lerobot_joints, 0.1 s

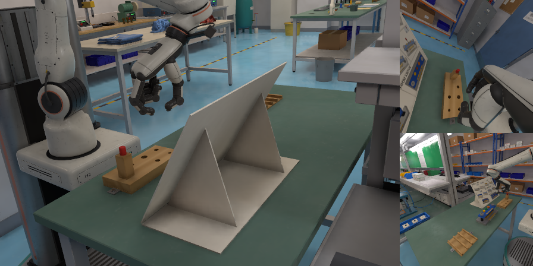R joints -23 0 111 -64 121 101, 422 43 147, 0 1 -100, -45 -89 -2, 14, tips 24 42 155, 25 92 157, 9 61 105, -14 57 94, -31 56 84. Torso joints 375. Base. Camera 1080 -646 465, -57 73 -37, 81 59 -7
{"j1.pos": -22.5, "j2.pos": -0.2, "j3.pos": 110.9, "j4.pos": -64.0, "j5.pos": 120.9, "j6.pos": 100.7, "grip.pos": 10, "thumb_x.pos": 24.2, "thumb_y.pos": 41.5, "thumb_z.pos": 154.6, "index_x.pos": 24.7, "index_y.pos": 92.0, "index_z.pos": 156.8, "middle_x.pos": 8.6, "middle_y.pos": 61.5, "middle_z.pos": 104.9, "ring_x.pos": -14.2, "ring_y.pos": 57.0, "ring_z.pos": 93.6, "little_x.pos": -30.6, "little_y.pos": 55.5, "little_z.pos": 84.4, "t1.pos": 375.0, "forward.pos": 0.0, "left.pos": 0.0, "turn_left.pos": 0.0}

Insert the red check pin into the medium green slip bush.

{"j1.pos": -16.8, "j2.pos": -3.7, "j3.pos": 115.5, "j4.pos": -65.5, "j5.pos": 115.1, "j6.pos": 97.1, "grip.pos": 10, "thumb_x.pos": 24.3, "thumb_y.pos": 41.3, "thumb_z.pos": 154.6, "index_x.pos": 24.6, "index_y.pos": 91.8, "index_z.pos": 156.8, "middle_x.pos": 8.6, "middle_y.pos": 61.7, "middle_z.pos": 105.4, "ring_x.pos": -14.1, "ring_y.pos": 57.1, "ring_z.pos": 94.0, "little_x.pos": -30.1, "little_y.pos": 55.7, "little_z.pos": 84.2, "t1.pos": 375.0, "forward.pos": 0.0, "left.pos": 0.1, "turn_left.pos": 0.0}
